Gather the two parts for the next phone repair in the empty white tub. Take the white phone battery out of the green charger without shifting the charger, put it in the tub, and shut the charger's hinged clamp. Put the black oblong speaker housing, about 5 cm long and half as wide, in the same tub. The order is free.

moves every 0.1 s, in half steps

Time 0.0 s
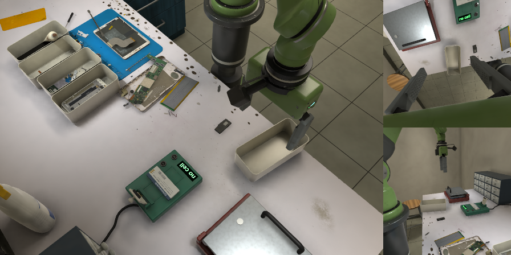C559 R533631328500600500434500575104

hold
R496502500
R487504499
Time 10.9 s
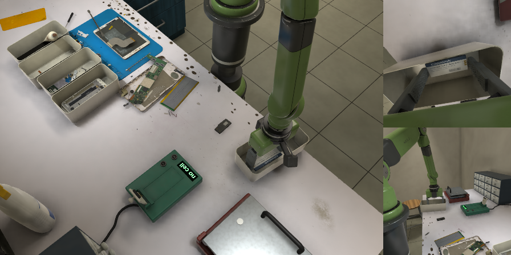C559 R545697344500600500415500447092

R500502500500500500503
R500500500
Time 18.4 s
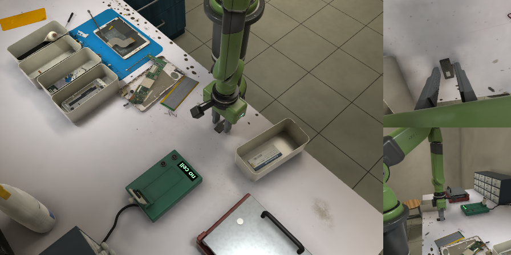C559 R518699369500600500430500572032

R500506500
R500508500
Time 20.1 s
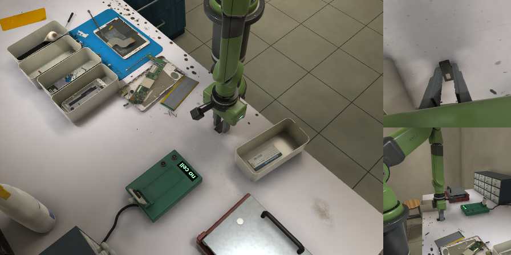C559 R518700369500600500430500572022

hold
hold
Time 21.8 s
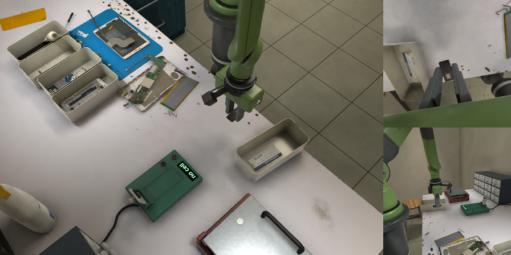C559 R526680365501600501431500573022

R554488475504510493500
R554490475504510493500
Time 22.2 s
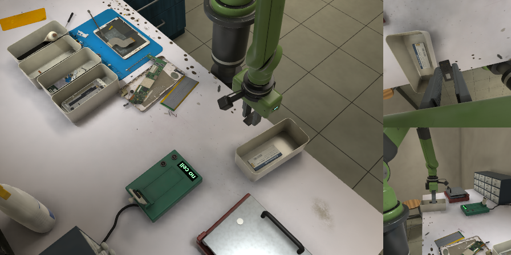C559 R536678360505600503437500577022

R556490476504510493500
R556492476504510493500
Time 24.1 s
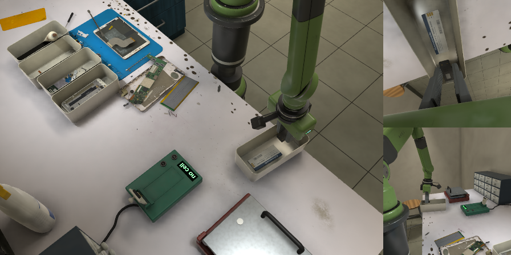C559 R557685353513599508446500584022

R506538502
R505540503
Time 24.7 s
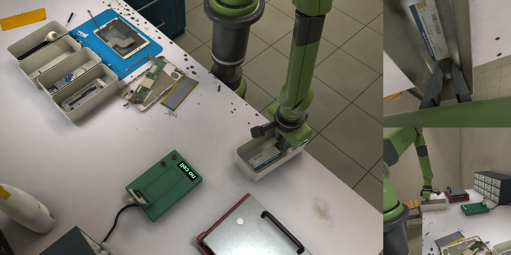C559 R559697354512599508446500584022

R503518499
R502510501
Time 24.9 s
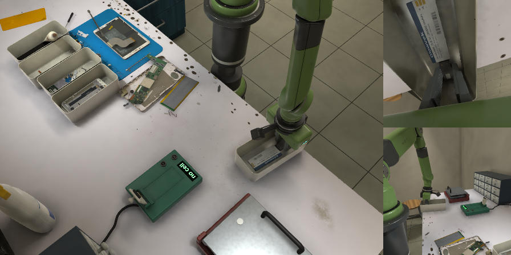C559 R559699354513599508446500584022

hold
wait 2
R499500502500500500514
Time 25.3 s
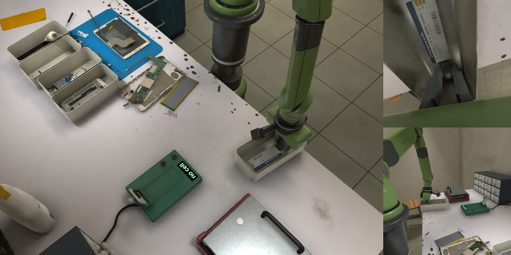C559 R559699354513599508446500584022

R499500502500500500505
hold
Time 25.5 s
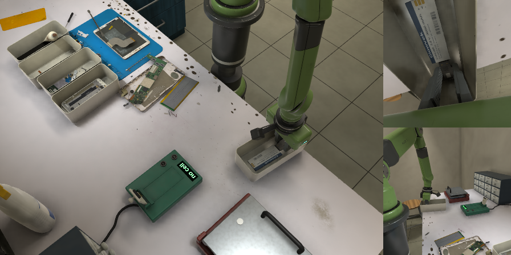C559 R559699354513599508446500584029

hold
R500498500500500500505
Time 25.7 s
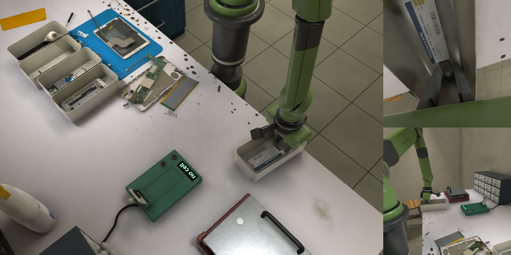C559 R559699354513599508446500584027

hold
hold
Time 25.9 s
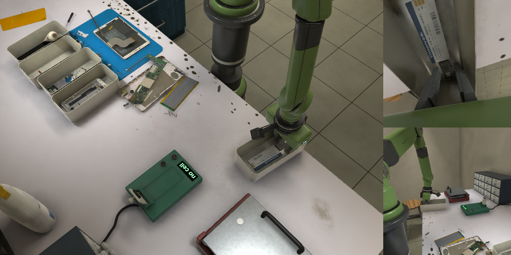C559 R559699354513599508446500584033

hold
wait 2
R500494500
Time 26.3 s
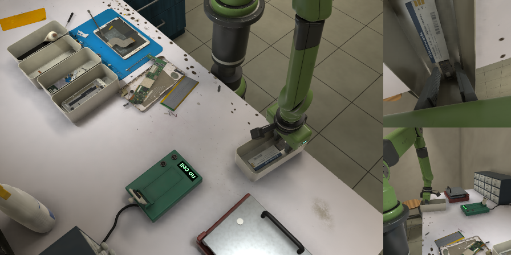C559 R559699354513599508446500584032

R498488499
R497476498
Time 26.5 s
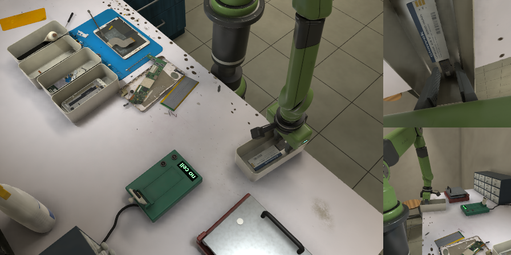C559 R559698354513599508446500584032

R495464497
R494448494
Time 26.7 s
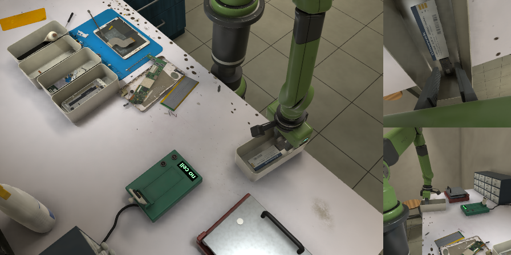C559 R558695354513599508446500584032

R490436494
R475430487
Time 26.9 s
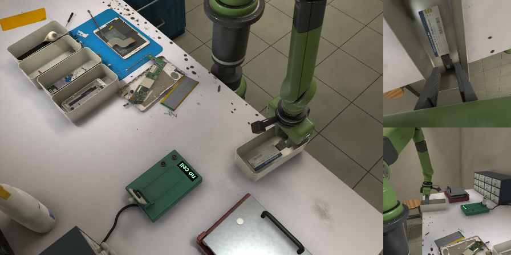C559 R558688353513599508446500584032

R458428480499498502500
R437440469497498505500
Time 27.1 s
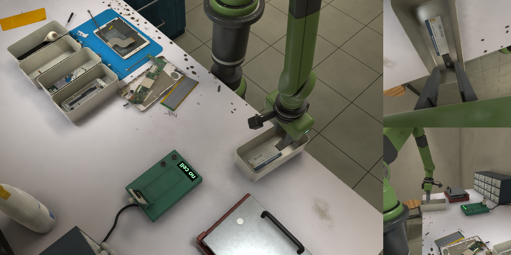C559 R554681351512599507446500584032

R420456462495496508496
R408476458495496508500
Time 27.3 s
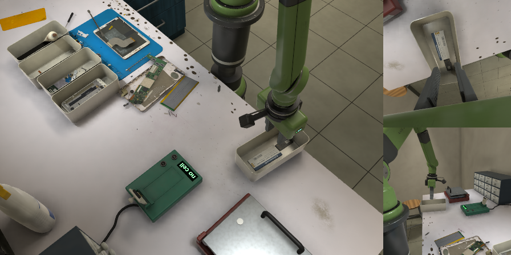C559 R547677348510599506445501584032

R402484453494494510489
R402492456494494510500
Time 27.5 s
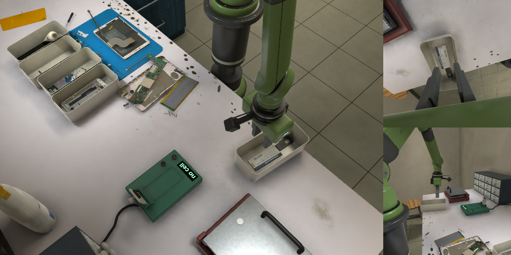C559 R537675343507600504444501583024

R403494454494494510500
R402496456494496510500
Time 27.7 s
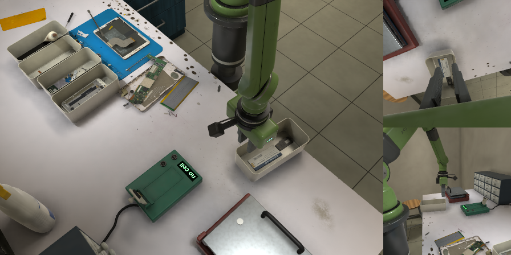C559 R528674339504600502442501581021

R403494454494496510500
R401494455494496510500
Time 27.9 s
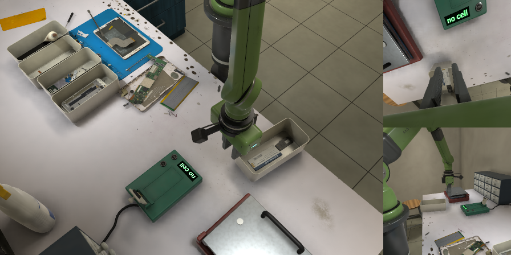C559 R518674335501600500441501581021

R402494453494494510500
R403494454494494510500
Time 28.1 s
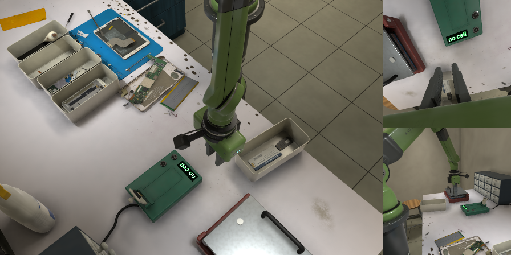C559 R508673330498600498439501580021

R403492454494494510500
R403492454492496509500
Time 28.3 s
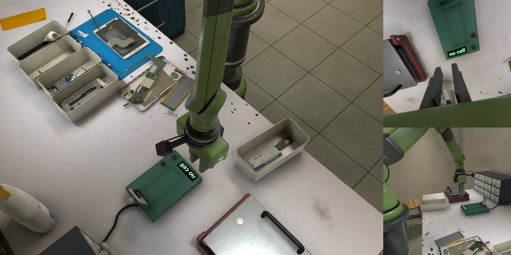C559 R499672326495600496438500578021

R403494454492496509500
R403494454492496509500
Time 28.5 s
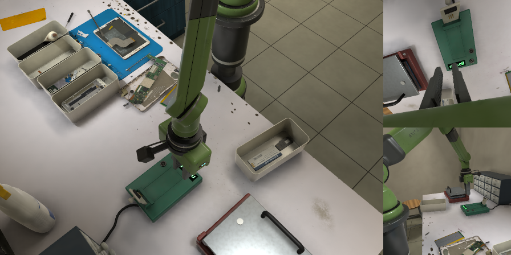C559 R490672321492599493437501577021

R403494454494494510500
R407496457495496508500
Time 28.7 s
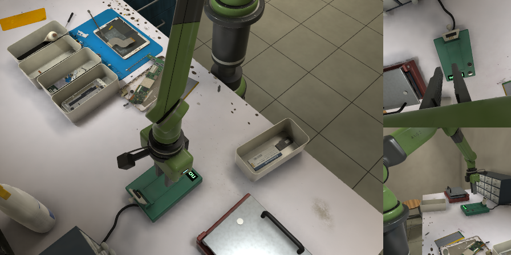C559 R480671317490599491435500576021

R414500459496496507500
R423508465
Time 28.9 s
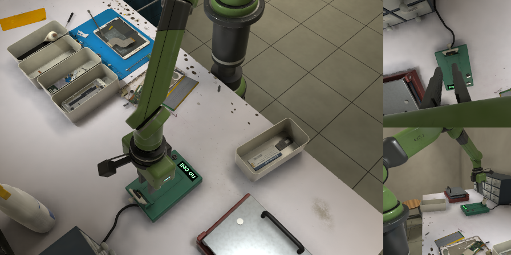C559 R471671313488599489434500575021

R436518471
R452530479
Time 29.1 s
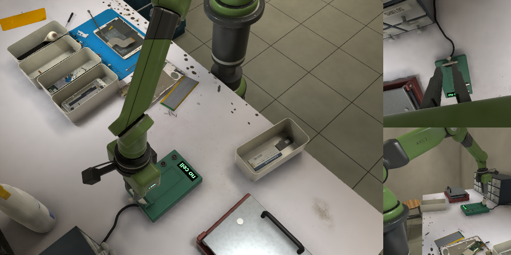C559 R465672310487599489434500575021

R469538485
R485538493
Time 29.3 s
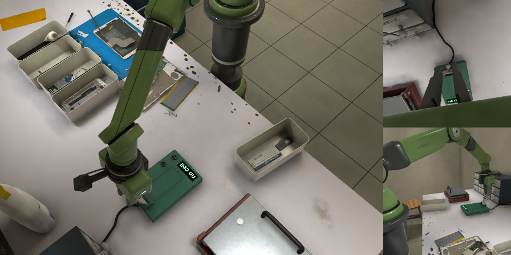C559 R462676308487599489434500575021

R495532497
R500522500
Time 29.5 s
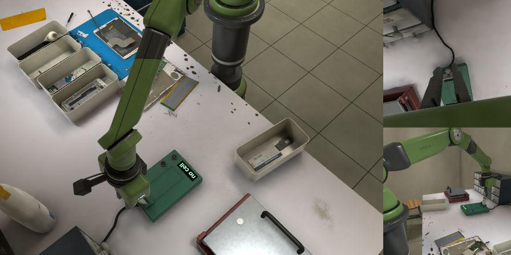C559 R461679308487599489434500575021

R500514500
hold
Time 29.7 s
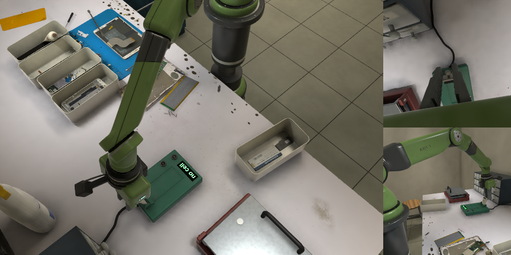C559 R461681308487598489434500575021

hold
hold
